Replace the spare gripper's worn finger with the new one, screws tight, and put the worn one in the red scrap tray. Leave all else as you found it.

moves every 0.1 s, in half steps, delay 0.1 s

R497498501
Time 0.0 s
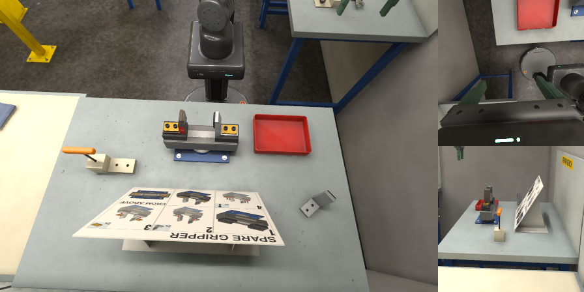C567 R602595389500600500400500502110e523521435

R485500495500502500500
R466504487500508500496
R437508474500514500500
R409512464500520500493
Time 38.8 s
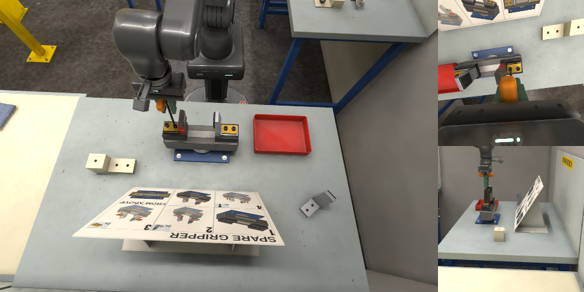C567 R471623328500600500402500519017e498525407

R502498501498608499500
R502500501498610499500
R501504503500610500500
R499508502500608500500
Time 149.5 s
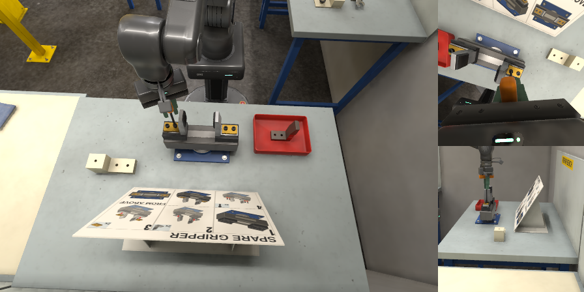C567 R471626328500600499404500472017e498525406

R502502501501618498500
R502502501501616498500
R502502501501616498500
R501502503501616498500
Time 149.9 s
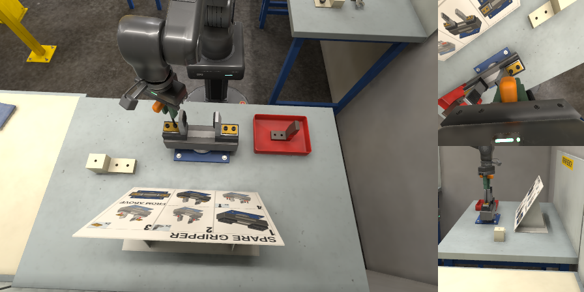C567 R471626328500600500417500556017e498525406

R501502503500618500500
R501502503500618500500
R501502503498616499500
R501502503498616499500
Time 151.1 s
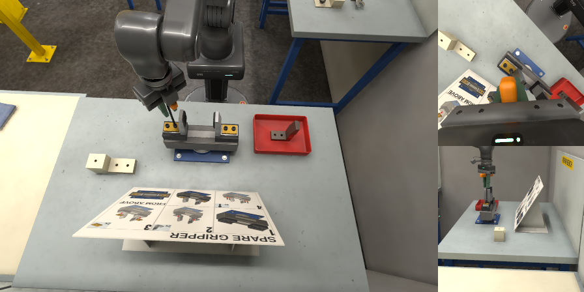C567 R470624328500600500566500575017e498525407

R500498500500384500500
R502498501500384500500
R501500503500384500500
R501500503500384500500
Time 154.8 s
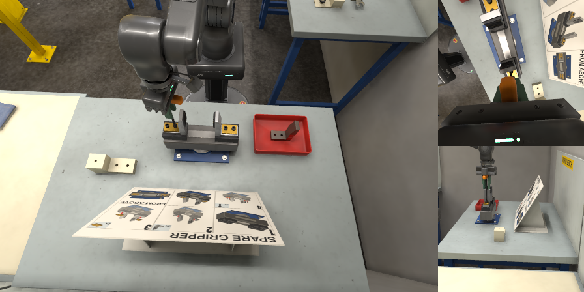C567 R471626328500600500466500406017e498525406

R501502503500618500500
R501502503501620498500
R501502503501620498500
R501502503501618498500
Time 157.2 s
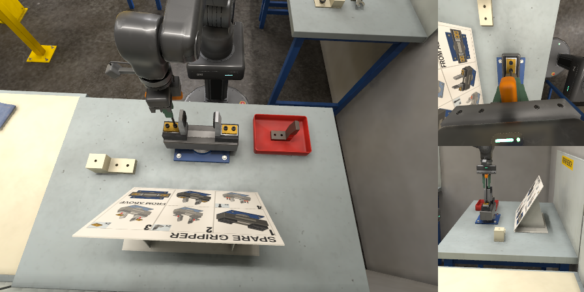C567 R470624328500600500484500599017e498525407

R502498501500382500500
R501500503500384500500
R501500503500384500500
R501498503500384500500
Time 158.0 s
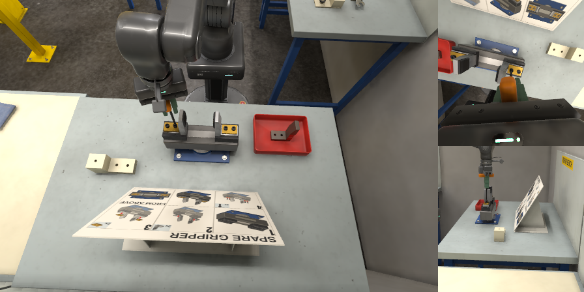C567 R471624328500600500407500462017e498525407

R499498502500384500500
R501498503500382500500
R501498503500382500500
R501498503498384499500
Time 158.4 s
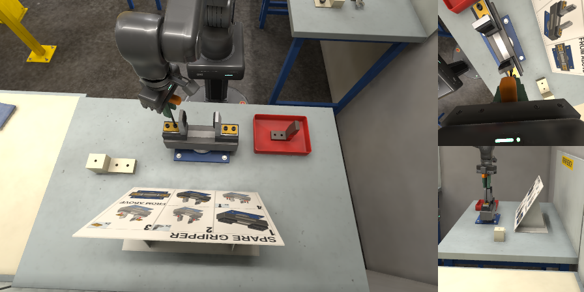C567 R471624328500600501472501404017e498525407

R501498503498384499500
R500498504500382500500
R501498503499382502500
R499498502500384500500
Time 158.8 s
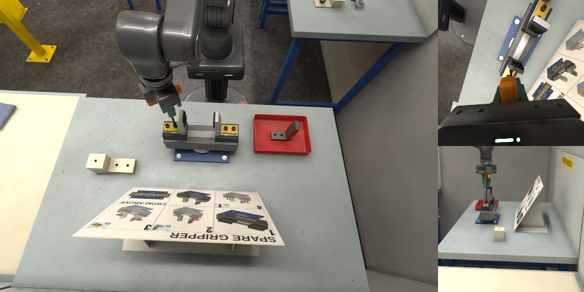C567 R471624328500600500557500418017e498525407

R498500504500392500500
R501508503498432499500
R503514503
R501510503
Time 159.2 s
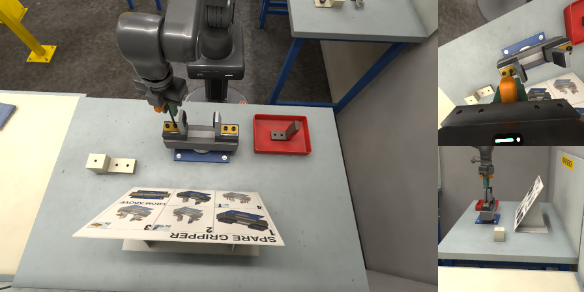C567 R471625328500600500595500468017e498525407

R501504503
hold
hold
R501502503500550500500
R503502503501598498500
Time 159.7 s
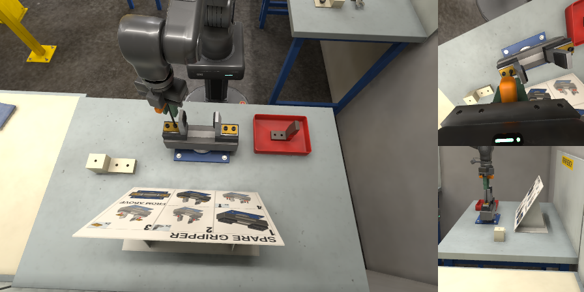C567 R471626328500600499593500463017e498525407

R501502503501616498500
R501502503503618499500
R501502503503618499500
R504502502502620501500
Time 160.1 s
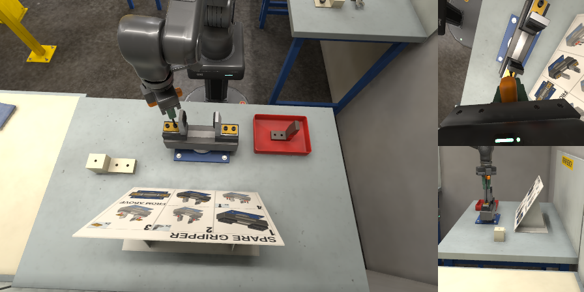C567 R471626328500600499532499405017e498525407

R504502502502620501500
R504502502501618498500
R501502503501618498500
R502502501501618498500
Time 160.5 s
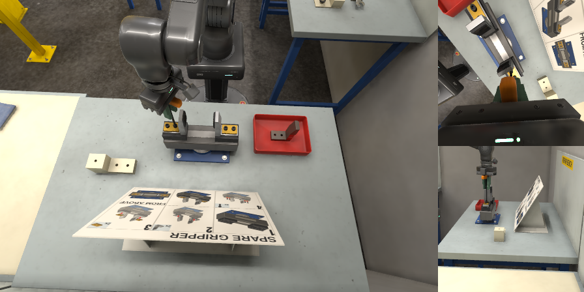C567 R471626328499600500446499416017e498525406

R502502501501618498500
R501502503501620498500
R501502503498620499500
R501502503500618500500
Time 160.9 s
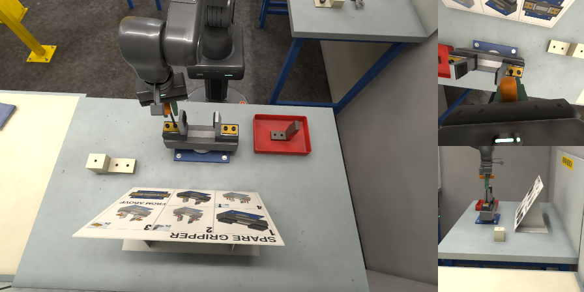C567 R471626327500600500400500490017e498526406

R501502503501618498500
R501502503501618498500
R501502503499618497500
R503502503498618499500
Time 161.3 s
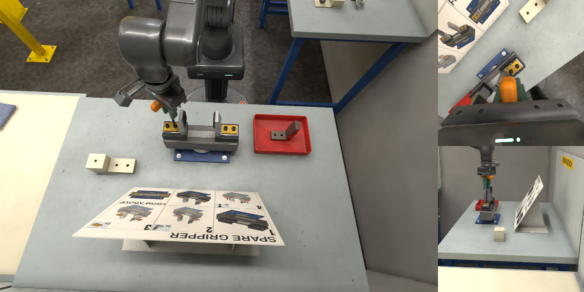C567 R471626328499600500430500571017e498526406

R503502503500620500500
R501502503501618498500
R501502503499618497500
R501502503499618497500
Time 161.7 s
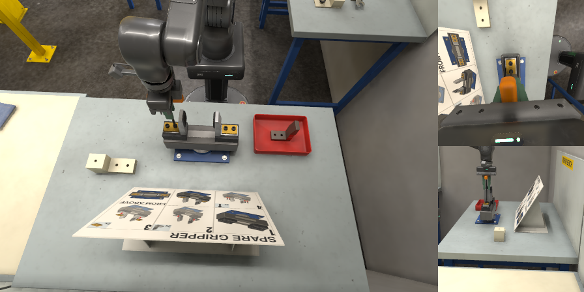C567 R470626328500600500512500599017e498526406

R501502503498618499500
R503500503500610500500
R501492503500570500500
R501484503500516500500
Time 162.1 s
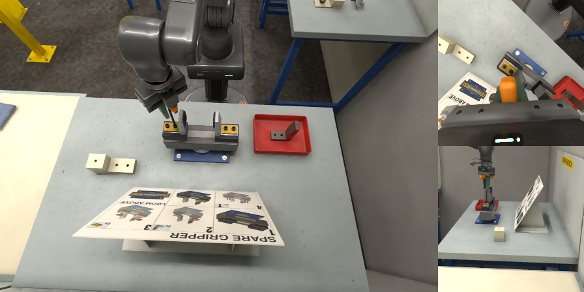C567 R471626328500600500581500559017e498525406

R502484501500454500500
R500494500500406500500
R500500500500388500500
R499498502500384500500
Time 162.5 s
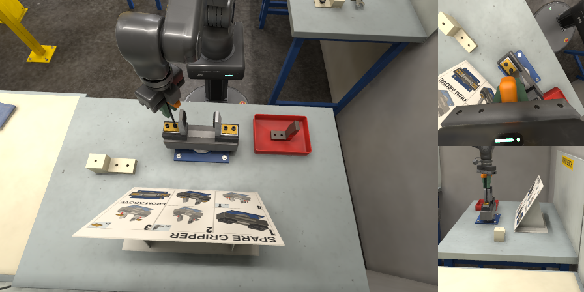C567 R471624328500600500548500588017e498525407

R501498503500382500500
R502498501501384498500
R502498501500384500500
R502498501500382500500
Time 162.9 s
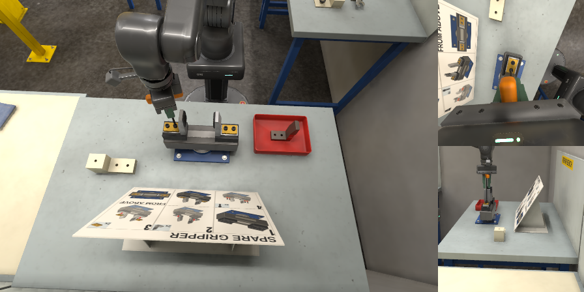C567 R471624328500600500462500593017e498525407

R501496503500382500500
R501498503500384500500
R501498503500384500500
R501498503500384500500
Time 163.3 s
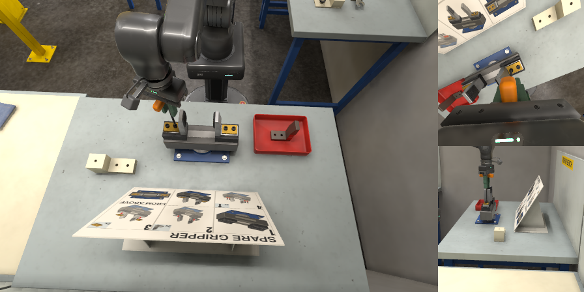C567 R471624328500600500404500528017e498525407

R501498503500384500500
R501498503500382500500
R501498503500382500500
R501500503499384502500
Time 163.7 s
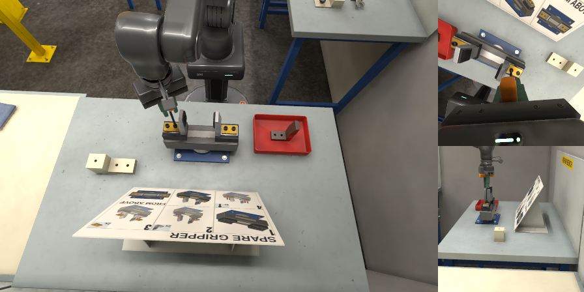C567 R471624328500600500418501443017e498525407

R501500503499384502500
R501498503500382500500
R501498503500382500500
R501498503500384500500
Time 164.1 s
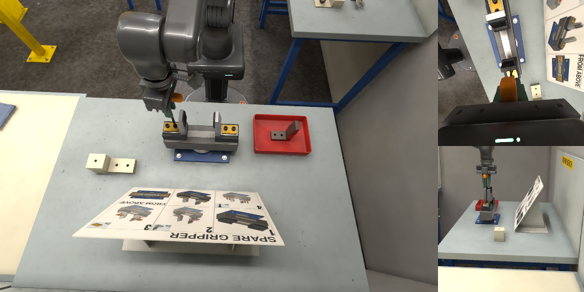C567 R471624328500600500494500400017e498525407

R501498503500384500500
R499498502500382500500
R498498504500382500500
R498500504500392500500
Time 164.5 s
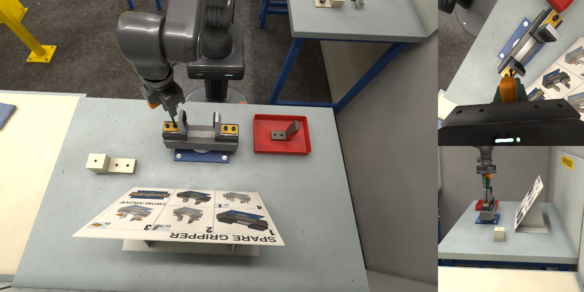C567 R471624328499600500574500433017e498525407

R501508503500434500500
R501514503501478498500
R499510502
R499504502500500500500
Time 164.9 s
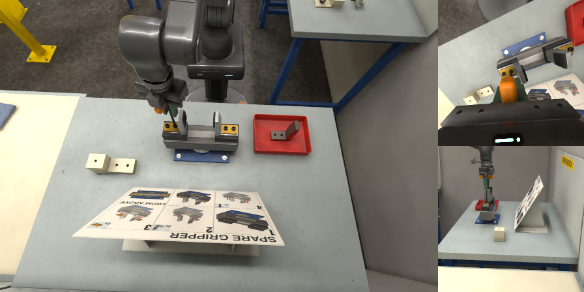C567 R471626328500600500595500468017e498525406

hold
hold
R501502503500550500500
R502502501500600500500
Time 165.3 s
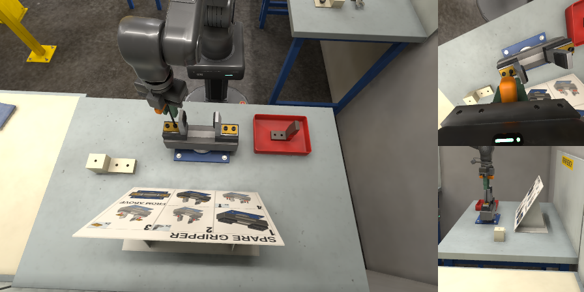C567 R471626328500600500593500463017e498526406

R504502502500616500500
R504502502500618500500
R502502501500618500500
R502502501500618500500
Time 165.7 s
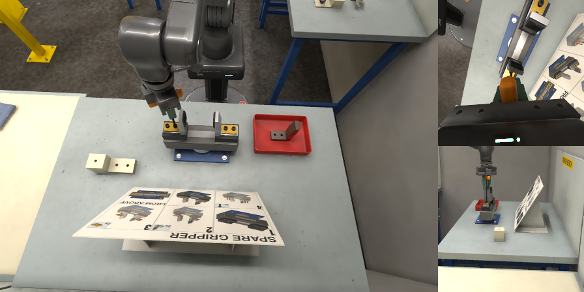C567 R471626328500600500532500405017e498525406

R502502501500620500500
R501502503500620500500
R501502503501618498500
R501502503501618498500
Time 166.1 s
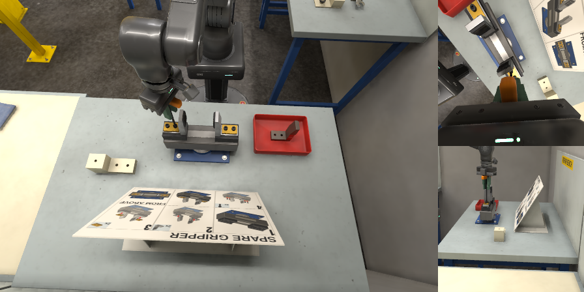C567 R471626328500600500446500416017e498526406

R501502503500618500500
R501502503500618500500
R501502503501620498500
R501502503501620498500
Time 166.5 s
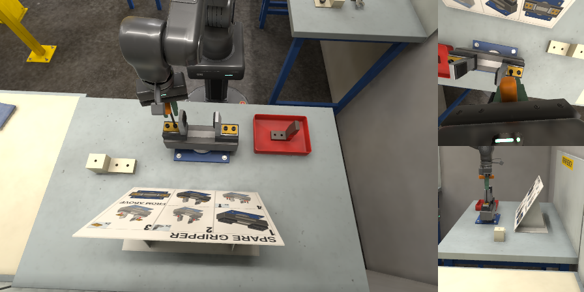C567 R471626328499600500401499490017e498525406

R501502503501618498500
R501502503501618498500
R501502503501620498500
R501502503500620500500
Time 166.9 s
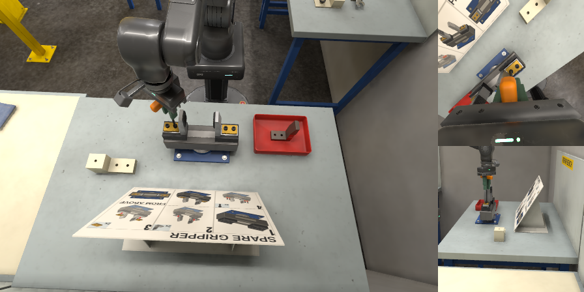C567 R470626328500600500430500571017e498526406

R503502503500618500500
R500502504500618500500
R500502504500618500500
R500502504500618500500
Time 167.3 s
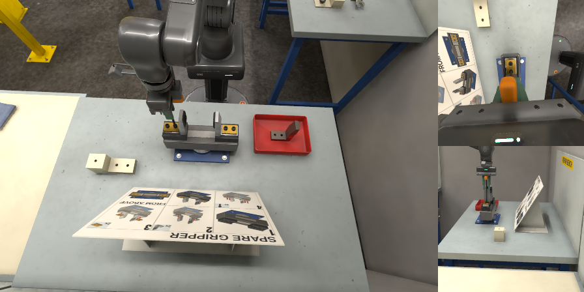C567 R470626328500600500512500599017e498526406

R501502503500620500500
R501500503500612500500
R501492503500568500500
R501484503500516500500
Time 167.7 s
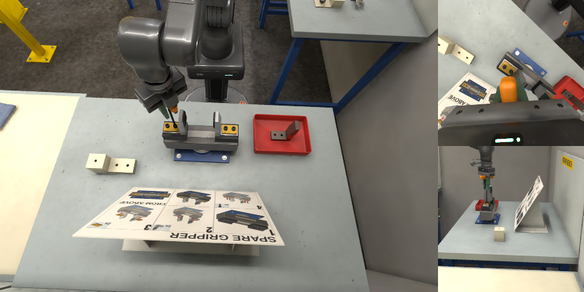C567 R471626328500600500581500559017e498526406

R502484501500456500500
R502494501500406500500
R499498502500386500500
R499498502500384500500
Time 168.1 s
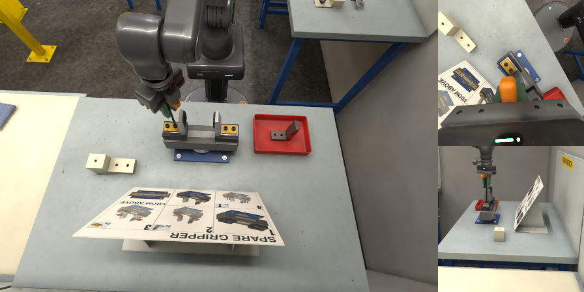C567 R471625328500600500548500588017e498525407

R500498500500384500500
R502500501500384500500
R502500501500384500500
R502498501500382500500
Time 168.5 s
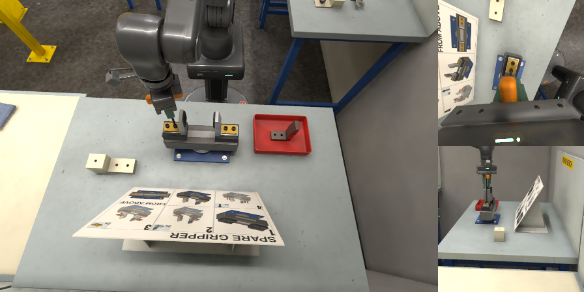C567 R471625328500600500462500593017e498525407

R502498501500382500500
R501498503500384500500
R503498503500384500500
R503498503500382500500
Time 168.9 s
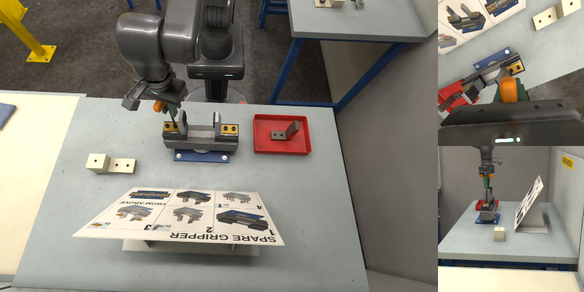C567 R471625327500600500404500528017e498525407

R501498503500382500500
R501498503500384500500
R501498503500384500500
R500498504500384500500
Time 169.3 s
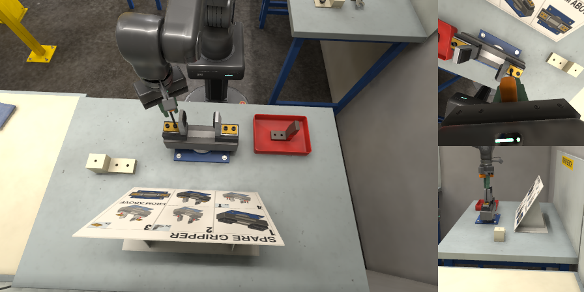C567 R471624328500600500418500443017e498525407

R500498504500382500500
R500498504499382502500
R499498502499384502500
R499498502500384500500
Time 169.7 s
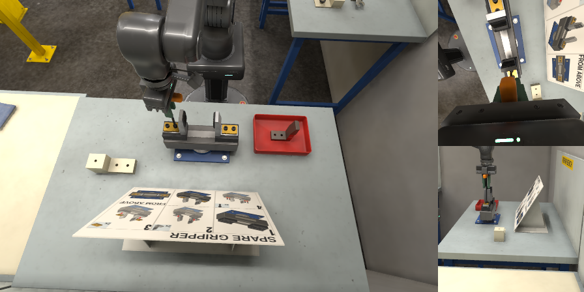C567 R471624328500600500494500400017e498525407

R501498503500382500500
R501498503500382500500
R501498503500384500500
R499502502500392500500
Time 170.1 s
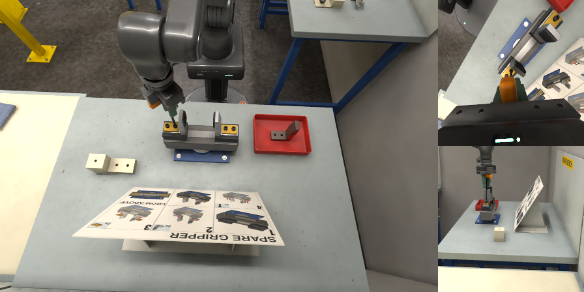C567 R471624328500600500574500433017e498525407

R499508502500432500500
R501514503
R501510503
R501504503500500500500
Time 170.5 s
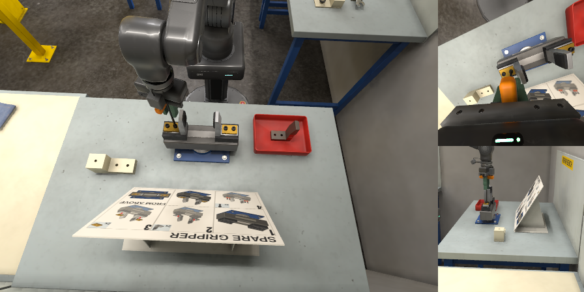C567 R471626328499600500595500468017e498525406

hold
hold
R501502503501546498500
R501502503501592498500
R504502502500608500500
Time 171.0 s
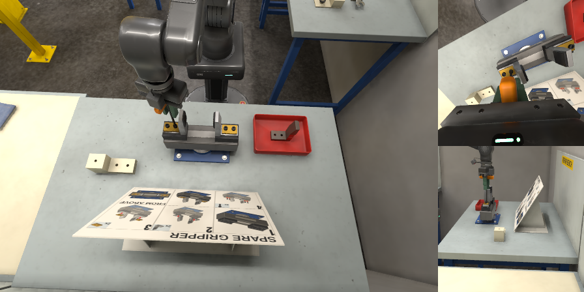C567 R471626328500600500590500455017e498525406

R504502502500610500500
R501502503500610500500
R501502503501610498500
R502502501501610498500
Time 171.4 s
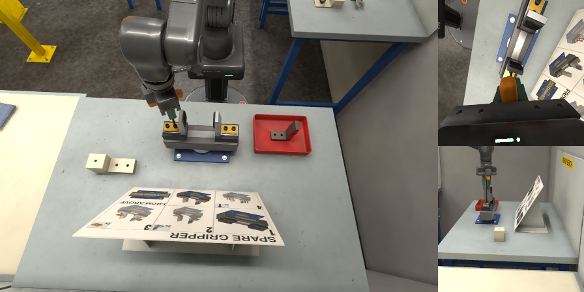C567 R471627328500600500528500404017e498525406

R502502501500610500500
R502502501500610500500
R499502502501610498500
R499502502501610498500
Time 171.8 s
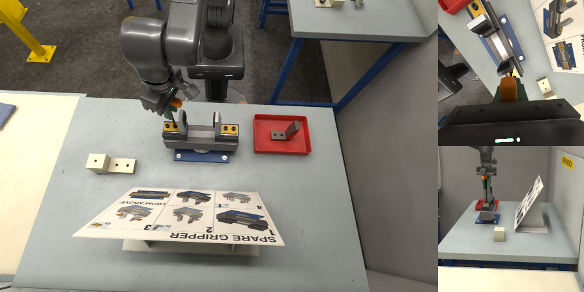C567 R471627328499600500449499414017e498526406

R501502503500610500500
R501502503500610500500
R501502503501610498500
R501502503501610498500
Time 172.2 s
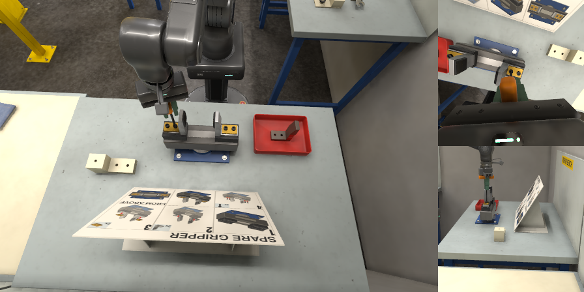C567 R471627328500600499402499480017e498526406

R501500503500610500500
R503500503500610500500
R501500503501608498500
R501500503501608498500
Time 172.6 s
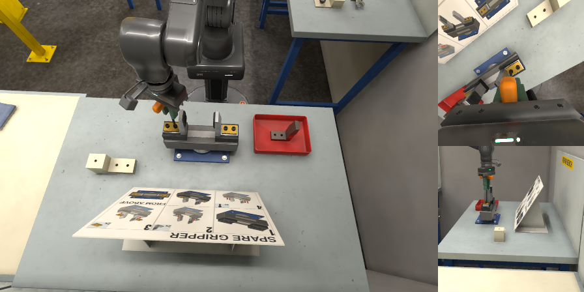C567 R471627328499600500419500559017e498526406

R501500503501608498500
R501502503500608500500
R501502503498608499500
R501502503498608499500
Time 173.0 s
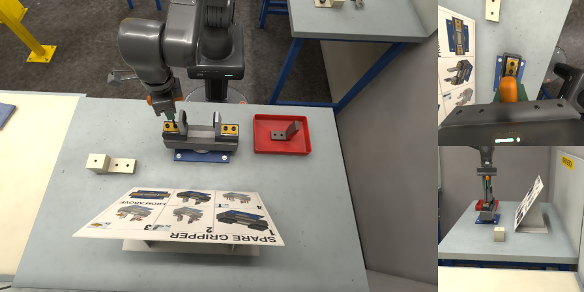C567 R470627328500600500489500599017e498526405

R501502503500600500500
R501502503500564500500
hold
hold
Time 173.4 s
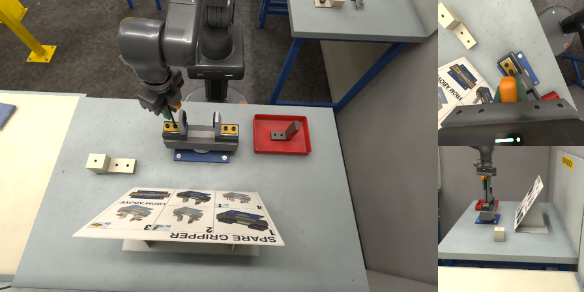C567 R470627328500600500552500585017e498526406

hold
R502502501500484500500
R502500501500470500500
R502494501500476500500
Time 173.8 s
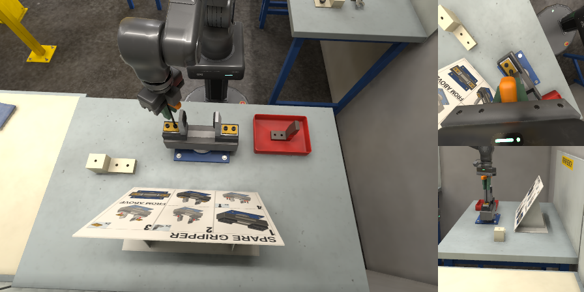C567 R470627328500600500550500587017e498526406

R502484501
R502468501
R501458503
R501456503
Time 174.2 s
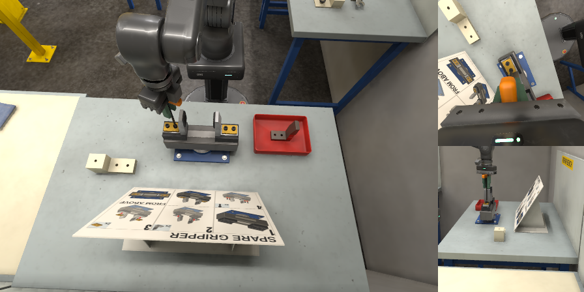C567 R471623328500600500541500591017e498525407

R497458503500498500500
R476472496500496500500
R453492488500492500500
R427514476500488500500
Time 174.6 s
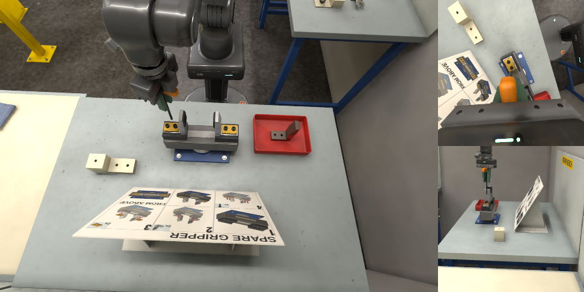C567 R469615328500600500539500592017e498524409

R407528467500486500500
R395534464500484500500
R393536465499484502500
R394536468499484502500
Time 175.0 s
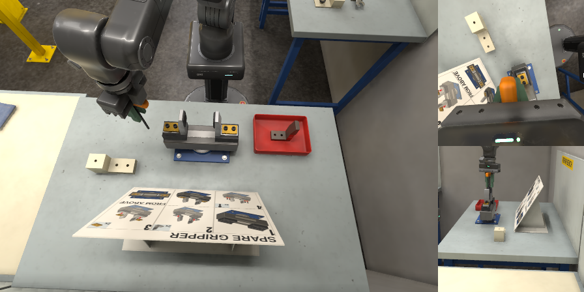C567 R449620321501600501529499596017e490530398

R396534469499484502500
R396534467497484501500
R398534468497484501500
R400536469499484502500
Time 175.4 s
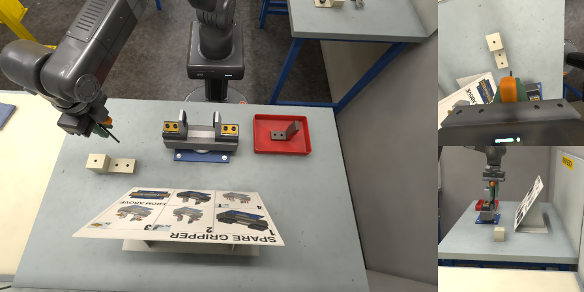C567 R426629313501600500517500599017e476540385

R408536470499484502500
R431536478499488502500
R455532489499492502500
R480522496
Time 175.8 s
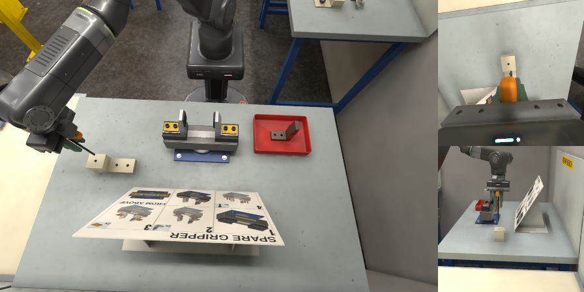C567 R406637307501600500506500600017e464552375

R496512498
R502502501
hold
hold
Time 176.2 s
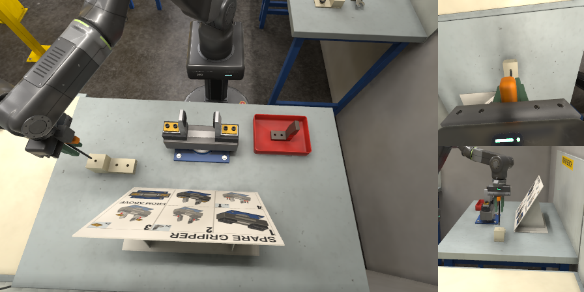C567 R403641306500600500504500600017e462555373

R504508500
R509518500
R509518500
R504510500
hold
